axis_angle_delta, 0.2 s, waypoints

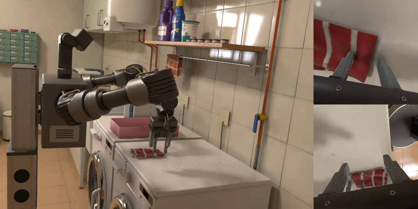R 435 -251 971, 0 22 -98, -100 0 0, 70. L 516 -63 870, -7 -7 -99, 100 -7 -6, 49. Base. Camera -46 -1429 1375, 35 92 -18, 94 -34 8

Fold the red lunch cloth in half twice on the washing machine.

right position: 0.0 0.0 0.0
left position: 0.0 0.0 -0.6
base: 0.0 0.0 0.0
